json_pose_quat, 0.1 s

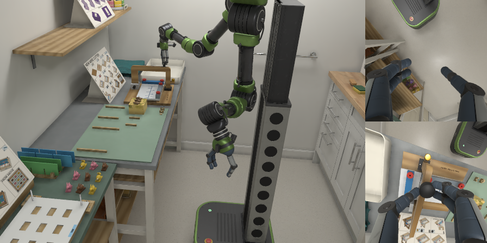R 536 -655 225, -3 9 -100, -38 92 10, 22, tips 0 -20 145, 12 20 147, -12 19 146. L 139 489 166, 0 -6 -100, -78 62 -4, 59, tips 0 39 145, 12 -37 147, -12 -38 146. Base. Camera 202 1615 949, 8 -89 -46, -99 -10 3
{"right": {"position": [0.536, -0.655, 0.225], "rotation": [0.008, 0.192, -0.980, -0.049], "gripper": 0.022, "thumb": [0.000, -0.020, 0.145], "index": [0.012, 0.020, 0.147], "middle": [-0.012, 0.019, 0.146]}, "left": {"position": [0.139, 0.489, 0.166], "rotation": [0.013, 0.436, -0.900, 0.026], "gripper": 0.059, "thumb": [0.000, 0.039, 0.145], "index": [0.012, -0.037, 0.147], "middle": [-0.012, -0.038, 0.146]}, "base": [0.000, 0.000, 0.000]}

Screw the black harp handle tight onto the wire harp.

{"right": {"position": [0.535, -0.655, 0.225], "rotation": [-0.002, -0.030, -0.998, -0.049], "gripper": 0.008, "thumb": [0.000, -0.007, 0.141], "index": [0.012, 0.010, 0.144], "middle": [-0.012, 0.010, 0.143]}, "left": {"index": [0.012, -0.038, 0.147], "middle": [-0.012, -0.037, 0.146]}}
